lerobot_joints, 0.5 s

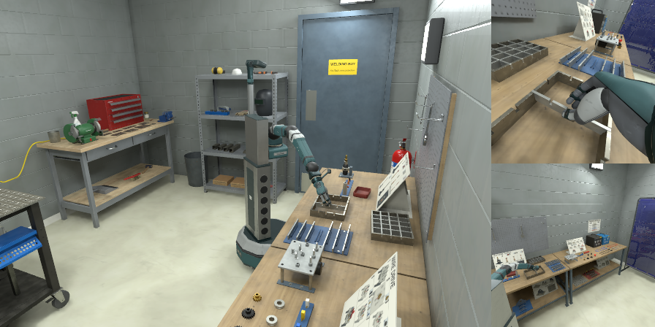R joints 97 71 50 11 45, 1 -815 50, 39 -34 -86, -66 -76 0, 13, tips 15 33 125, 21 61 125, 4 61 125. Torso joints 639. Base. Camera -1107 -2257 900, 36 88 -32, 92 -38 -3
{"j1.pos": 96.5, "j2.pos": 71.4, "j3.pos": 50.2, "j4.pos": 11.3, "j5.pos": 45.1, "grip.pos": 14, "thumb_x.pos": 15.4, "thumb_y.pos": 32.8, "thumb_z.pos": 124.8, "index_x.pos": 20.7, "index_y.pos": 60.9, "index_z.pos": 125.2, "middle_x.pos": 3.9, "middle_y.pos": 61.1, "middle_z.pos": 125.1, "t1.pos": 639.1, "forward.pos": 0.0, "left.pos": 0.0, "turn_left.pos": 0.0}

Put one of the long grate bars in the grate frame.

{"j1.pos": 98.2, "j2.pos": 69.6, "j3.pos": 43.6, "j4.pos": 24.3, "j5.pos": 33.6, "grip.pos": 14, "thumb_x.pos": 15.3, "thumb_y.pos": 32.9, "thumb_z.pos": 124.8, "index_x.pos": 20.7, "index_y.pos": 61.1, "index_z.pos": 125.4, "middle_x.pos": 3.9, "middle_y.pos": 61.8, "middle_z.pos": 125.3, "t1.pos": 639.1, "forward.pos": 0.0, "left.pos": 0.0, "turn_left.pos": 0.0}
